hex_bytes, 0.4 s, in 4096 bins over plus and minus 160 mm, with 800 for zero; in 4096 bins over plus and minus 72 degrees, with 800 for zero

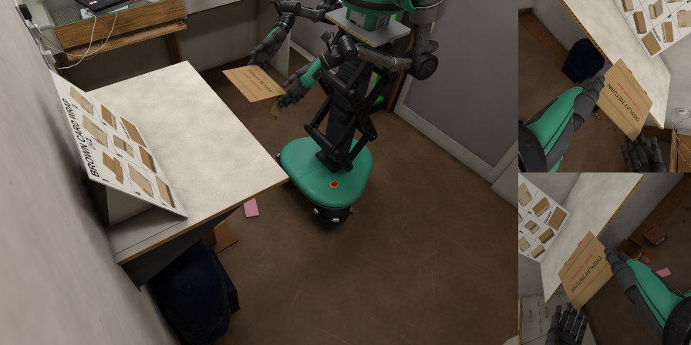R 46 665 1076, 15 31 -94, -82 56 6, 30, tips 56 104 74, 27 143 97, 4 153 102, -18 145 98, -40 123 85. L 85 669 1004, -77 32 54, 31 -56 77, 30, tips 55 -104 74, 26 -144 96, 5 -153 103, -18 -144 99, -40 -123 85. Base. Camera 1694, 0 77 64, 100 1 0

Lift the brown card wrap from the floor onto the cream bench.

A7E67B7A17FE85A760D97800800800800800800800800800800800800800800800A8292A6E98098598A6BBC8008008008008008008097EF7F1800806800800800800800800800
